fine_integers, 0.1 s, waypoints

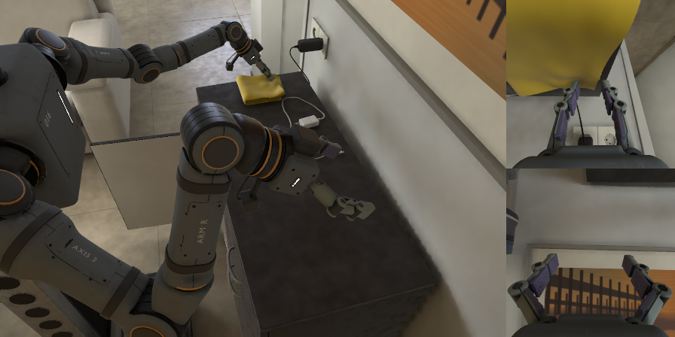R 598 -297 1265, 85 0 -53, -1 100 -1, 106. L 685 555 907, 58 5 -81, -9 100 -1, 40. Camera 388 -619 1671, 13 67 -73, 98 -21 -1
59818,-29743,126519,-99,21301,-23,10595,68486,55524,90731,-1212,25160,247,3954

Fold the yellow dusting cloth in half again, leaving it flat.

59773,-29793,126519,-91,21296,-23,10597,68487,55060,90558,-1143,25132,141,1906
